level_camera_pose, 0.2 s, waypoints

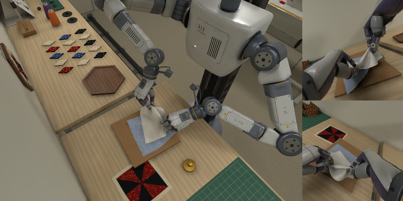R -4 751 508, 26 95 -17, -76 10 -64, 0, tips 15 37 125, 16 53 126, 6 45 63, -10 43 56, -22 42 51. L 57 792 445, -54 83 12, 75 41 52, 0, tips 17 -34 126, 21 -53 124, 6 -44 74, -10 -40 66, -21 -39 60. Base. Camera 859, 0 81 58, 100 0 0
R499688377526595483424510436000t500500500i500500500m500500500r500500500l500500500 L514698361446583512575541552000t500500500i500500500m500500500r500500500l500500500 B500500500

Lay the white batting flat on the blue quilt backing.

R500689378526595483424510436000t502518494i504483493m500500501r500499501l500499501 L514698361447584513575539552000t501497499i500506496l500499500
